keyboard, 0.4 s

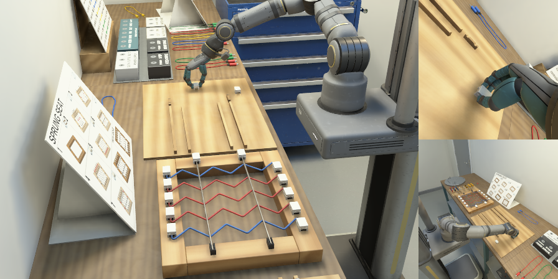R -61 715 1590, 0 100 0, -99 0 -12, 14, tips 14 26 104, 20 53 105, 5 53 105. Base. Camera 743, -1 51 86, 100 2 0

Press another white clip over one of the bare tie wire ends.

> d3 r34 s37 x14 thumb 0 0 1
